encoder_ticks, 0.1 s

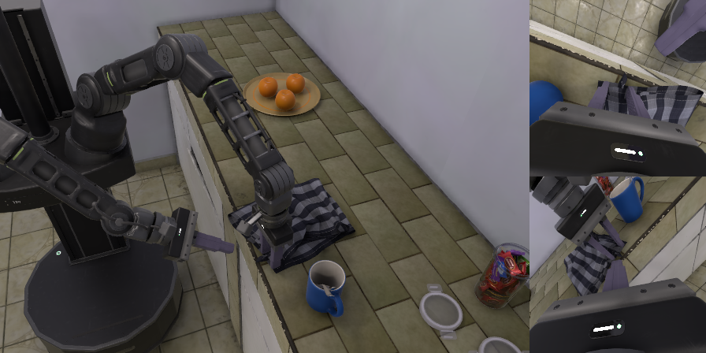R joints -39 69 2 80 -73 -19 64, 502 396 57, 22 84 -50, 82 -44 -36, 0. L joints 32 38 4 75 -24 59 -100, 530 496 16, -1 1 -100, -99 -14 0, 39. Torso joints 568. Camera 1091 252 879, -67 26 -70, 35 94 2
1602,2833,2070,2960,1222,1837,2774,0,2417,2482,2094,2904,1775,2717,907,39,568

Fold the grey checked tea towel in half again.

1601,2833,2071,2960,1222,1837,2775,0,2418,2485,2095,2901,1776,2714,905,48,567
